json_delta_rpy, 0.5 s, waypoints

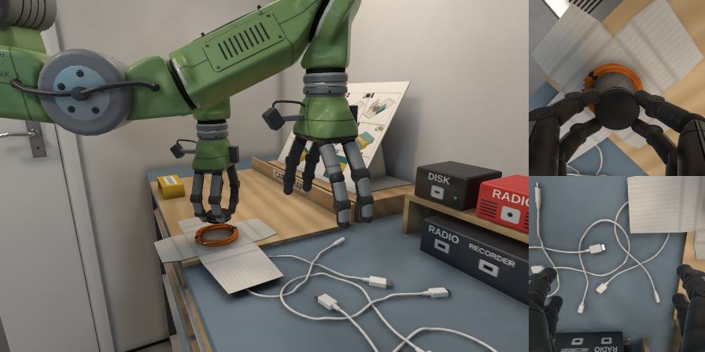R 514 -321 147, 0 0 -100, 0 100 0, 126, tips 18 -74 147, 18 74 147, -18 74 147, -18 -74 147. L 410 -108 70, 0 0 -100, 65 76 1, 35, tips 19 26 146, 18 -26 146, -18 -25 146, -18 25 146. Base. Camera 256 -700 308, 38 88 -27, 91 -40 -3

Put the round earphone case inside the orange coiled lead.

{"right": {"position": {"x": 0.2, "y": 0.2, "z": 0.0}, "thumb": {"thumb_x": 0.0, "thumb_y": 0.2, "thumb_z": 0.1}, "index": {"index_x": 0.0, "index_y": -0.2, "index_z": 0.1}, "middle": {"middle_x": 0.0, "middle_y": -0.2, "middle_z": 0.1}, "ring": {"ring_x": 0.0, "ring_y": 0.3, "ring_z": 0.1}}, "left": {"position": {"x": -6.5, "y": -4.0, "z": -5.5}, "rotation": {"roll": -0.3, "pitch": 0.2, "yaw": -0.5}, "grip": 0.16, "thumb": {"thumb_x": -0.6, "thumb_y": -4.7, "thumb_z": -1.7}, "index": {"index_x": 0.0, "index_y": 7.3, "index_z": -1.7}, "middle": {"middle_x": 0.0, "middle_y": 8.6, "middle_z": -2.5}, "ring": {"ring_x": 0.0, "ring_y": -7.1, "ring_z": -1.6}}, "base": {"forward": 0.0, "left": 0.1, "turn_left": 0.0}}
